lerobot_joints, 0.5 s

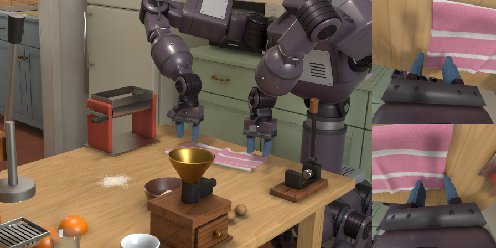R joints 112 76 -116 127 -101 53 56, 528 -245 48, -1 1 -100, 34 -94 -1, 43. L joints 132 29 -125 123 82 -40 129, 470 5 42, 2 1 -100, 18 -98 0, 43. Torso joints 149. Camera 2010 1027 682, -72 -63 -29, -66 75 3
{"right_j1.pos": 112.1, "right_j2.pos": 75.5, "right_j3.pos": -116.4, "right_j4.pos": 126.7, "right_j5.pos": -101.2, "right_j6.pos": 53.3, "right_j7.pos": 55.7, "right_grip.pos": 45, "left_j1.pos": 132.1, "left_j2.pos": 28.8, "left_j3.pos": -125.0, "left_j4.pos": 122.7, "left_j5.pos": 81.7, "left_j6.pos": -40.2, "left_j7.pos": 128.5, "left_grip.pos": 45, "t1.pos": 148.6}

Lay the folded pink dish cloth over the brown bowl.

{"right_j1.pos": 109.0, "right_j2.pos": 73.6, "right_j3.pos": -116.1, "right_j4.pos": 124.8, "right_j5.pos": -103.9, "right_j6.pos": 51.9, "right_j7.pos": 60.9, "right_grip.pos": 45, "left_j1.pos": 128.9, "left_j2.pos": 27.6, "left_j3.pos": -125.4, "left_j4.pos": 120.7, "left_j5.pos": 78.8, "left_j6.pos": -40.5, "left_j7.pos": 134.2, "left_grip.pos": 45, "t1.pos": 148.6}
